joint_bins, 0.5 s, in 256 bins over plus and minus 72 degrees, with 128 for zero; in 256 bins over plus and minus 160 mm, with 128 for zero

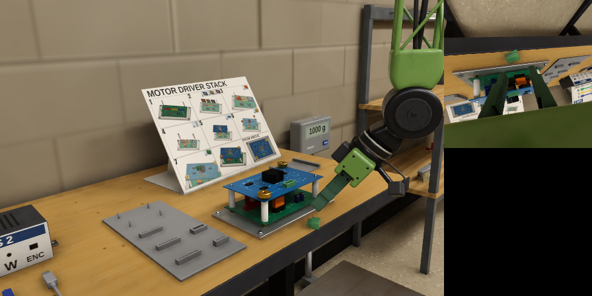R joints -14 45 134 10 -37 9, 764 152 852, 62 4 -78, 5 99 10, 41. Torso joints 662. Base. Camera 649 840 1157, 41 -88 -26, -91 -41 -5

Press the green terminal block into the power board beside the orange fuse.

128 131 129 129 122 118 102 128 128 128 128
